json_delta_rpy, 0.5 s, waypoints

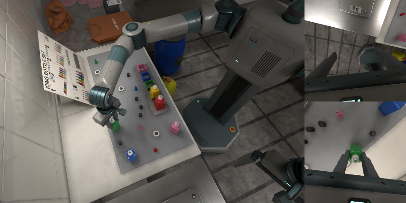R 741 -303 80, 0 0 -100, 96 27 0, 39. L 550 263 297, 0 0 -100, 0 -100 0, 128. Base. Camera 826 55 876, -35 -35 -87, -73 69 2

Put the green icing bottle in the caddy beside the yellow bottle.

{"right": {"position": {"x": -55.8, "y": -10.0, "z": 61.7}, "rotation": {"roll": -0.1, "pitch": 0.0, "yaw": -5.4}, "grip": 0.25}, "left": {"position": {"x": -0.1, "y": -0.8, "z": 0.2}}, "base": {"forward": 0.1, "left": -0.1, "turn_left": 0.0}}
